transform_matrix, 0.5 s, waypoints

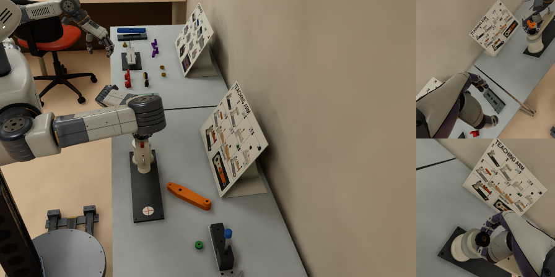R 457 -12 151, 0 1 -100, 97 -26 0, 28, tips 16 25 124, 24 68 125, 6 67 125, -10 43 56, -22 41 51. L 421 410 306, 0 0 -100, -82 58 0, 65, tips 15 -7 125, 24 -87 126, 7 -87 126, -10 -41 66, -22 -39 60. Base. Camera 146 -1116 1119, 37 66 -65, 90 -44 6
right matrix: 0.255 0.967 -0.002 0.457 0.967 -0.255 0.010 -0.012 0.009 -0.005 -1.000 0.151; gripper: 0.028; thumb: 0.016 0.025 0.124; index: 0.024 0.068 0.125; middle: 0.006 0.067 0.125; ring: -0.010 0.043 0.056; little: -0.022 0.041 0.051
left matrix: -0.575 -0.818 0.000 0.421 -0.818 0.575 -0.001 0.410 0.001 -0.001 -1.000 0.306; gripper: 0.065; thumb: 0.015 -0.007 0.125; index: 0.024 -0.087 0.126; middle: 0.007 -0.087 0.126; ring: -0.010 -0.041 0.066; little: -0.022 -0.039 0.060
base: 0.000 0.000 0.000

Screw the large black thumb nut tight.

right matrix: 0.648 0.762 0.000 0.456 0.762 -0.648 0.002 -0.012 0.001 -0.001 -1.000 0.151; gripper: 0.013; thumb: 0.018 0.041 0.120; index: 0.023 0.060 0.123; middle: 0.006 0.062 0.123; little: -0.021 0.041 0.051
left matrix: -0.575 -0.818 -0.001 0.421 -0.818 0.575 -0.002 0.410 0.002 0.000 -1.000 0.305; middle: 0.007 -0.087 0.125; ring: -0.010 -0.041 0.065; little: -0.021 -0.039 0.059
